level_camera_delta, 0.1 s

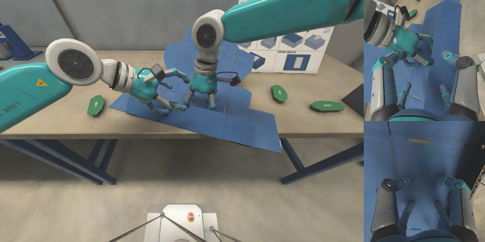R 63 291 319, 0 100 0, -86 0 -51, 66, tips 0 -39 123, 38 0 123, 0 40 123, -39 0 123. L -18 220 278, 75 58 32, 39 0 -92, 90, tips 0 52 124, 52 0 123, 0 -52 124, -59 0 123. Base. Head 0 50. Camera 1106, 0 77 64, 100 0 0

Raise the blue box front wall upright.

R504507510501505499505t500500500i504500501m500504501r500500501 L500496508501500500501t500500500i500500500m500500500r486500498
